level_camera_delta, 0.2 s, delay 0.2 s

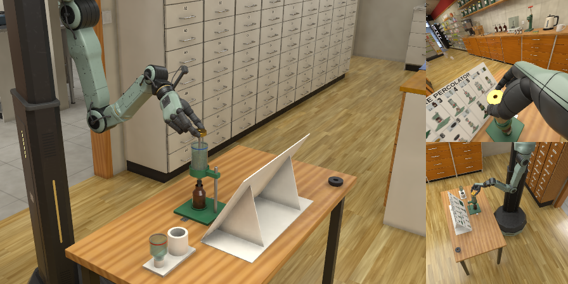R -41 577 1492, 71 69 -13, -18 0 -98, 27, tips 20 24 149, 19 87 150, 8 54 76, -13 51 67. Base. Camera 884, 1 38 92, 100 -2 0

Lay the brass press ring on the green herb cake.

R500515499501500501485t501516497i502485497m500500500r500499501 B500500500
